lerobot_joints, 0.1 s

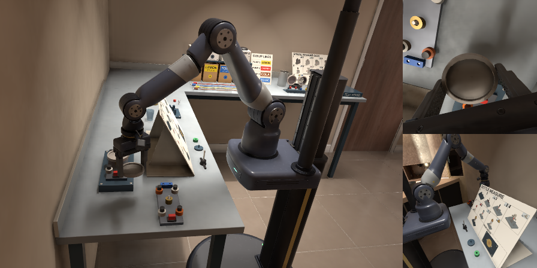R joints -14 49 76 0 56 -109, 558 128 123, 0 0 -100, 83 55 -1, 78. Torso joints 593. Base. Camera 554 989 676, -22 -88 -43, -98 19 11
{"j1.pos": -14.4, "j2.pos": 48.7, "j3.pos": 75.8, "j4.pos": -0.1, "j5.pos": 55.7, "j6.pos": -109.1, "grip.pos": 71, "t1.pos": 593.4, "forward.pos": 0.0, "left.pos": 0.0, "turn_left.pos": 0.0}

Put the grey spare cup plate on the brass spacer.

{"j1.pos": -15.9, "j2.pos": 46.8, "j3.pos": 80.6, "j4.pos": -0.2, "j5.pos": 52.9, "j6.pos": -116.0, "grip.pos": 62, "t1.pos": 593.5, "forward.pos": 0.1, "left.pos": -0.1, "turn_left.pos": 0.0}
